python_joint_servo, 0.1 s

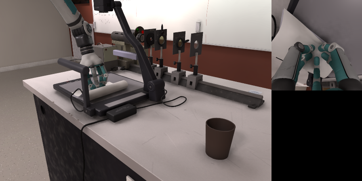R joints 33 52 92 -27 40 43, 497 -370 58, -17 -24 -96, 59 -80 9, 26, tips 0 -21 147, 19 -6 146, 13 17 146, -12 17 147, -20 -6 146. Torso joints 871. Camera -420 -603 379, 94 6 -35, 6 -100 -2
arm.servo_j([0.573, 0.911, 1.606, -0.476, 0.699, 0.755])
arm.gripper.move(0.026)
arm.move_thumb(0.000, -0.021, 0.147)
arm.move_index(0.019, -0.006, 0.146)
arm.move_middle(0.013, 0.017, 0.146)
arm.move_ring(-0.012, 0.017, 0.147)
arm.move_little(-0.020, -0.006, 0.146)
torso.move(0.871)

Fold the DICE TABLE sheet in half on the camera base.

arm.servo_j([0.537, 0.926, 1.596, -0.590, 0.749, 0.887])
arm.gripper.move(0.032)
arm.move_thumb(0.000, -0.024, 0.147)
arm.move_index(0.029, -0.009, 0.148)
arm.move_middle(0.015, 0.020, 0.146)
arm.move_ring(-0.014, 0.020, 0.147)
arm.move_little(-0.023, -0.007, 0.146)
